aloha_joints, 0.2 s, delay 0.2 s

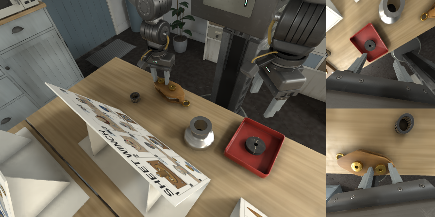R joints 100 6 -106 106 -73 6 166, 454 -44 56, 0 0 -100, 39 -92 0, 42. L joints 129 48 -121 131 -73 19 131, 411 319 173, 0 0 -100, -61 -79 1, 76. Torso joints 722. Base. Camera 795 387 546, -39 -50 -78, -73 68 -8
[2.254, 0.834, -2.108, 2.281, -1.274, 0.335, 2.285, 0.69, 1.754, 0.105, -1.855, 1.850, -1.268, 0.105, 2.902, 0.38, 0.722, 0.000, 0.000, 0.000]

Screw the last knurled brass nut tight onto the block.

[2.253, 0.835, -2.109, 2.281, -1.273, 0.332, 2.285, 0.69, 1.808, 0.088, -1.937, 1.862, -1.177, 0.131, 2.121, 0.38, 0.723, 0.000, 0.000, 0.000]
